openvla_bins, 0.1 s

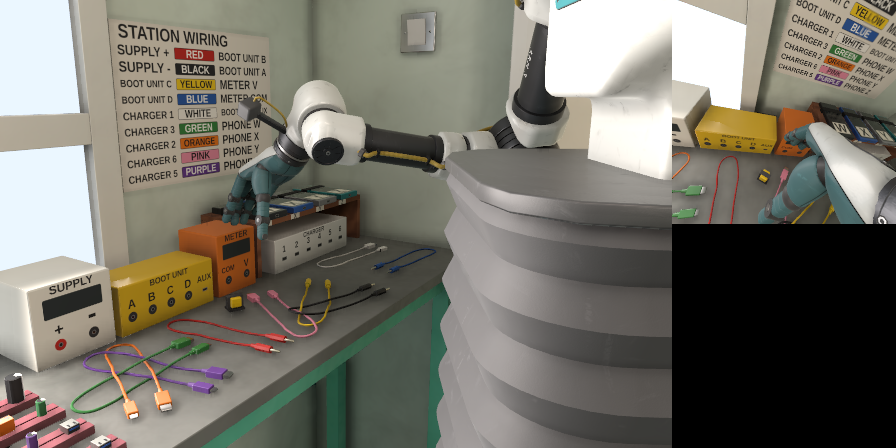R -146 0 902, -26 96 7, -57 -21 79, 96, tips 15 -12 123, 21 106 124, 4 106 125, -13 107 122, -28 104 102. Base. Camera 361, 0 -97 -23

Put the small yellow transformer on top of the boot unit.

133 134 129 130 130 129 255 128 128 128 128 128 128 128 128 128 128 128 128 128 128 128 128 128 128
